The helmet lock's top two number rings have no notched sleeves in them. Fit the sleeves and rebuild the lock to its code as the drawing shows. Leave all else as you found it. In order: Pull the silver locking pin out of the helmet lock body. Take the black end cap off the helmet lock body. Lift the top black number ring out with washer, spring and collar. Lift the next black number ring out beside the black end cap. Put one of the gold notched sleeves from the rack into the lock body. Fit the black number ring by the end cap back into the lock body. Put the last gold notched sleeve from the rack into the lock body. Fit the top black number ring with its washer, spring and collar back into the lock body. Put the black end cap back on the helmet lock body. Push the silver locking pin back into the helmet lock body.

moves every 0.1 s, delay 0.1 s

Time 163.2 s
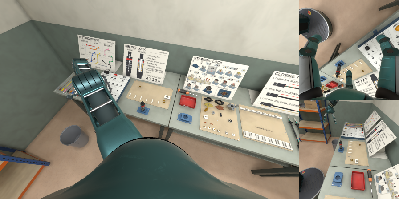C555 R416649349500600500498500600148t500416653i573542653m427542653e452571316

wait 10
Rt500506500i495497500m505497500
Rt500512500i490494500m510494500
Rt500511500i490494500m510494500
Rt500509500i491495500m509495500
Rt500506500i491495500m509495500
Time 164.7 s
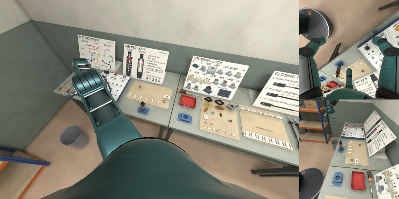C555 R416649349500600500498500600126t500428653i562536653m438536653e452571316

Rt500505500i491495500m509495500
Rt500505500i491495500m509495500
Rt500507500i491495500m509495500
Rt500508500i491495500m509495500
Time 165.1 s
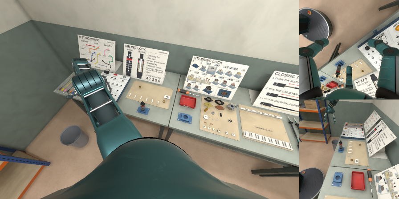C555 R416649349500600500498500600105t500436653i551530653m449530653e452571316

Rt500508500i490494500m510494500
Rt500508500i490494500m510494500
Rt500508499i490494495m510494495
Rt500508500i490494490m510494490
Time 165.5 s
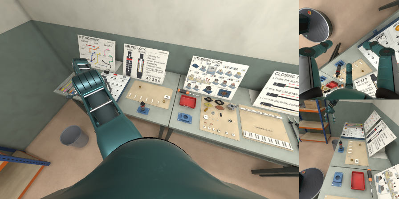C555 R416649349500600500498500600080t500446653i539523652m461523652e452571316

Rt500508500i490494486m510494486
Rt500512495i490494488m510494488
Rt500512491i490494493m510494493
Rt500511487i495497497m505497497
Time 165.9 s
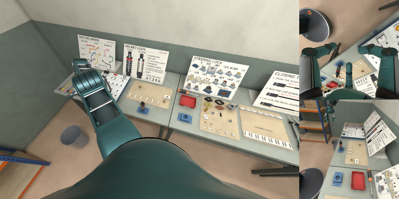C555 R416649349500600500498500600051t500459648i526515637m474515637e452571316

Rt500511488
Rt500510492i497499499m503499499
Rt500508497
Rt500505500i499500500m501500500
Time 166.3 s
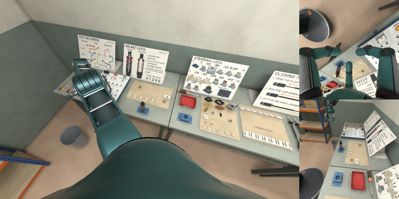C555 R416649349500600500498500600037t500472636i522513636m478513636e452571316

Rt500499502i493496496m507496496
Rt500494501i499500500m501500500
Rt500501499
Rt500504498
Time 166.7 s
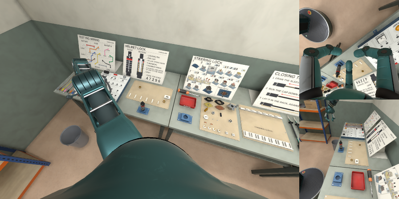C555 R416649349500600500498500600035t500470638i520512635m480512635e452571316

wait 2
Rt500501500
hold
R501501503501499501500
R502503507502498503500
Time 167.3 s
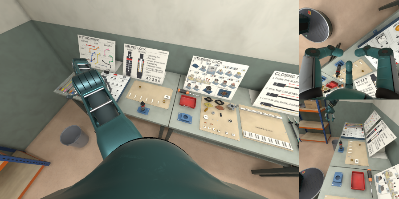C555 R416649349500600500497500600033t500475636i521512636m479512636e452571316

R504506511502497504500
R505508516503496505500
R508511520505495507500
R509512523506493509500e513515506
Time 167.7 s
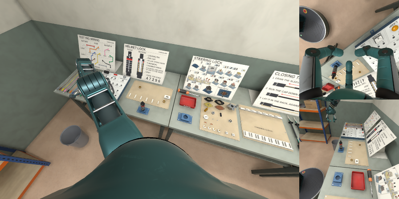C555 R418652355493600504493496600033t500475636i521512636m479512636e456576317

R512513526507492509500e518522504
R516515528508490510500e519527502
R519514529510489510500e522528503
R523515529511488510500e524531501
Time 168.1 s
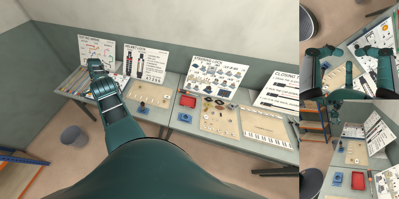C555 R423657366478597512481483597033t500475636i521512636m479512636e464586319

R527515527512487510500e527533499
R531515525513485510500e529535497
R536513522514484509500
R541513517514483507500
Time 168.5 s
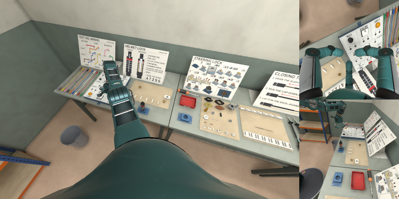C555 R434663378461589523466463586033t500475636i521512636m479512636e476600318

R545512511515482505500
R548511505515481504500
R552511498515480502500
R555510492515480499500
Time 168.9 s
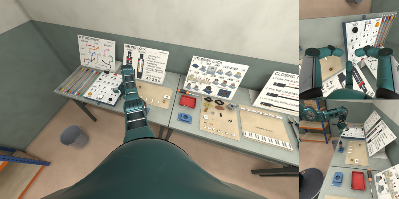C555 R454668382447580528449444565033t500475636i521512636m479512636e490616311

R558509486515480496500
R561508480514481493500
R563507474512482490500
R564508467510482488500
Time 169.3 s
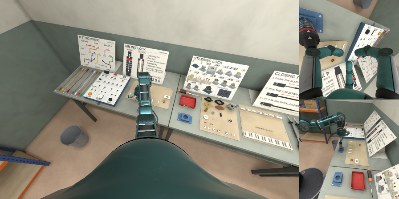C555 R479671375445578529430438534032t500476636i521512636m479512636e501629298

R563505463508483487500
R561503458506484485500
R558501454504485484500
R554499451502487484500
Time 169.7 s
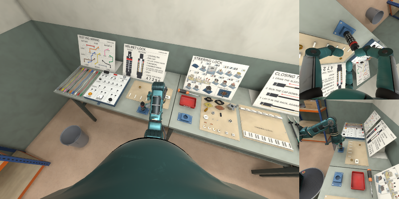C555 R506673358454585525413451509032t500476636i521512636m479512636e507638282

R550497449500488483500
R546496448498489484500
R541494448496491485500
R535493449495492485500
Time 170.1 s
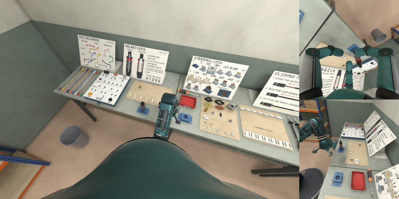C555 R527672336471594519404472493032t500476636i521512636m479512636e508644267

R530492451494493486500
R525491454494495488500
R520491458494496490500
R516491463494496491500
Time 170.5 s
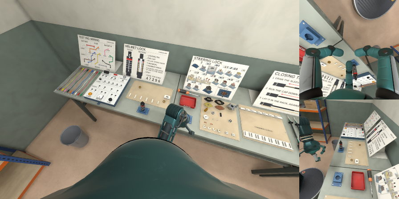C555 R540668315488599510401490486032t500476636i521512636m479512636e506646256

R513492469494497493500
R510493475495498494500
R507495481496499496500
R504497488497499497500
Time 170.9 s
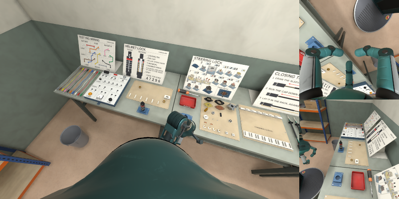C555 R546665302498600502402499483032t500476636i521512636m479512636e504646251

R502499494
hold
hold
hold
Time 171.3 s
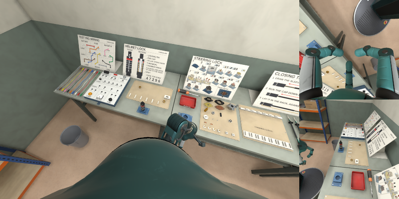C555 R547665300500600500402500482032t500476636i521512636m479512636e504647251

B502500503
B511500513
B524501529
B537501545
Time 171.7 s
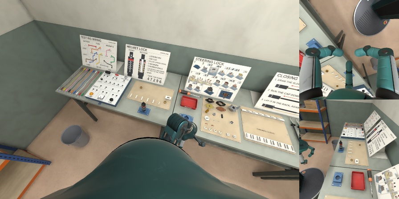C555 R546664301500600501402500482032t500476636i521512636m479512636e503647253

R498501506 B547502557
B554503566
B558504572
B559504571
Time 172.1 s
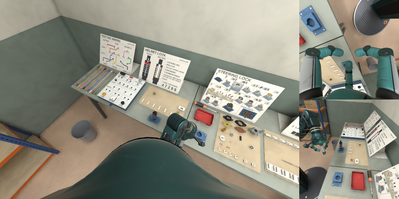C555 R546665300500600500402500482032t500476636i521512636m479512636e503647250

B557504568
B551503561
B542502551
B532501537
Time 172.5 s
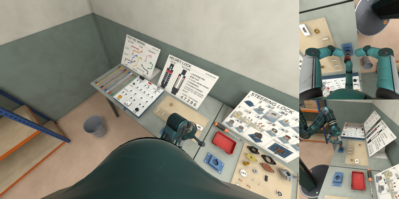C555 R546665300500600499402500482032t500476636i521512636m479512636e504646249

B519501522
R501499496
hold
hold
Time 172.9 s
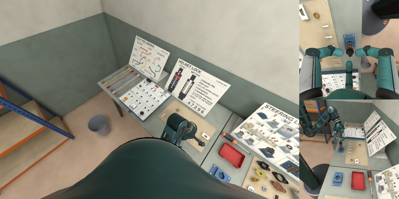C555 R547665300500600500402500482032t500476636i521512636m479512636e504646251

hold
hold
hold
R500500500
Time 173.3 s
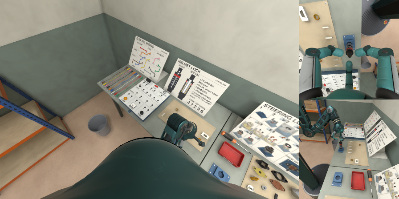C555 R546665300500600500402500482032t500476636i521512636m479512636e504647250

hold
hold
hold
R496503506
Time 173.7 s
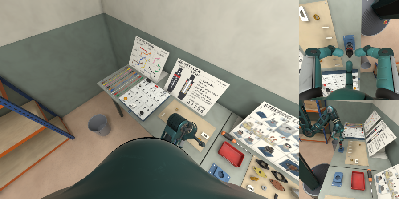C555 R546664300500600500402500482032t500476636i521512636m479512636e503647251

R492506511
R491506511
R492505508
R495503505
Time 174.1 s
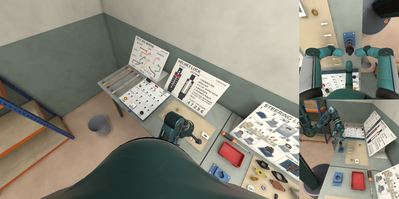C555 R543667304500600500402500482032t500476636i521512636m479512636e503647251

hold
hold
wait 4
R497503503
R494508505
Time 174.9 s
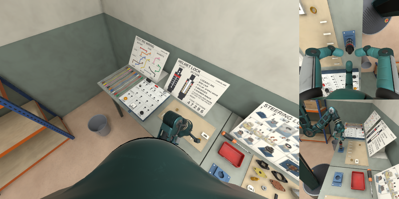C555 R543667305500600500402500482032t500476636i521512636m479512636e503646252

R493515506
R493519506
R496521504
R498520501
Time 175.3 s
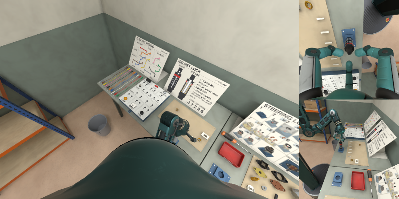C555 R540674307500600500402500482032t500476636i521512636m479512636e502647249

R500516500
R500511500
hold
hold
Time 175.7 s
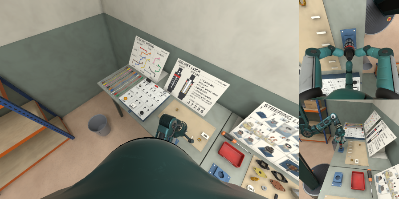C555 R540680307500600500402500482032t500476636i521512636m479512636e501647247

R500500500
Rt500505500i496498500m504498500
hold
Ri496498500m504498500
Rt500503500i496498500m504498500
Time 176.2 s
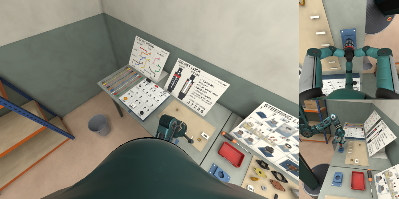C555 R540680307500600500402500482025t500480636i518511636m482511636e501647247

Rt500503500i496498500m504498500
Rt500503500i496498500m504498500
Rt500504500i496498500m504498500
Rt500504500i496498500m504498500
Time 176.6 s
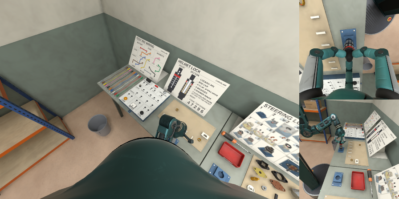C555 R540680307500600500402500482017t500483636i514508636m486508636e501647247

Rt500499500i499500500m501500500
Rt500502497i495497496m505497496
Rt500506495i490495492m509495492
Rt500509494i487493490m512493490
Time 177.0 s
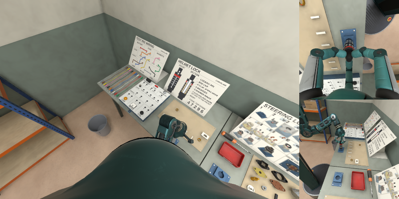C555 R540680307500600500402500482014t500484636i513508636m487507636e501647247

Rt500505497i492495495m508496495
hold
hold
hold
R500493501
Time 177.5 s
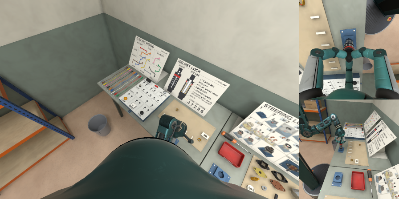C555 R540680307500600500402500482013t500485635i513507636m488507636e501647247

R500485500
R500474500
R500466500
R500465501t500505497i492495494m508495494
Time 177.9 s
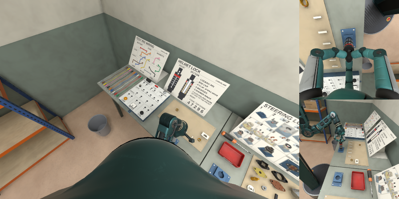C555 R540672307500600500402500482013t500485635i513507636m488507636e503647251

R501470501t500506496i490494493m509494493
R506479501t500507496i489494492m511494492
R513489501499501500500
R525500503498501501500
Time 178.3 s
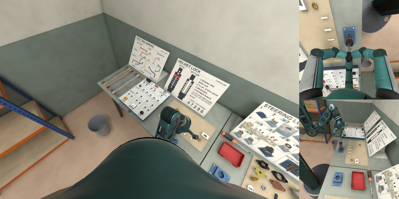C555 R541661307500600500402500482013t500485635i512507636m488507635e506646258

R537508505498502502500
R545514506498502502500
R549517506498502502500
R550519506497503501500
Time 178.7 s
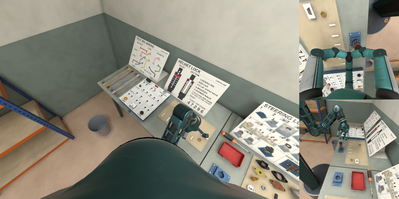C555 R557665309497600497401496485013t500485635i512507636m488507635e513644264

R550520506498503501500
R550522507498502501500i489493491m511493492
R550522506498502501500
R548522506498502501500
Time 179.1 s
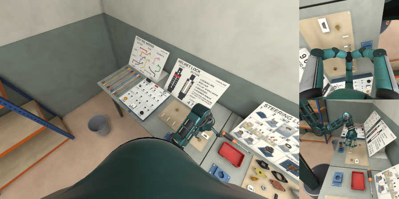C555 R578674312493600493401492489013t500485635i512507636m488507635e525640270

R545521506498502501500
R539518505499502500500
R531514504499502500500
R521510503
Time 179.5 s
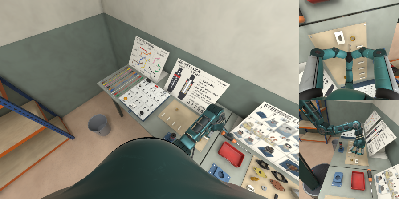C555 R596682314490599490401490492013t500485635i512507636m488507636e536633276

R513506503
R506503501
Rt500504498i492495494m507495495
hold
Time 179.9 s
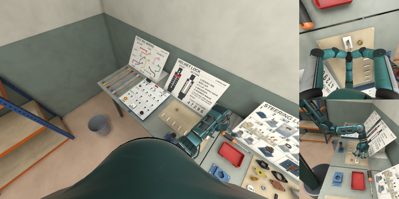C555 R601684314490599490401490493013t500485635i512507636m488507636e538632277

hold
hold
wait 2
R500502501500500501500
R501504502501501502500
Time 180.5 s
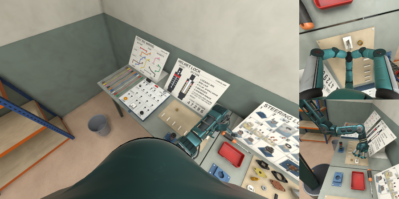C555 R601684314491599490401490493013t500485635i512507636m488507636e539631277

R502505503
R503504503500500500500
R502503503
R501503502501500499500
